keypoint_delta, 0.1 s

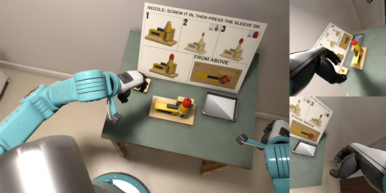R 350 737 152, 0 100 0, 68 0 73, 34, tips 15 22 124, 24 71 125, 7 71 125. L -35 737 293, 0 100 0, -74 0 -67, 44, tips 15 -17 124, 24 -76 125, 7 -76 125. Base. Camera 975, 0 93 36, 100 0 0

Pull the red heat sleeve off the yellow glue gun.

R501500500496501497502501503t500500500i500500500m500500500 L527500500496501498505501502t500499500i500500500m500500500 B500500500
